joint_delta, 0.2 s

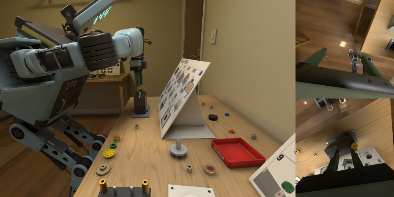R joints 129 19 -82 100 -85 99 -87, 481 -40 152, 1 -1 -100, 20 98 -1, 36. L joints 136 66 -73 109 105 -115 47, 447 363 248, 0 0 -100, 0 -100 0, 110. Torso joints 305. Base. Camera 570 -757 297, -6 95 -30, 100 5 -5

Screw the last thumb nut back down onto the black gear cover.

R497545504536506503565500 L500500500500500500500500 B500500500
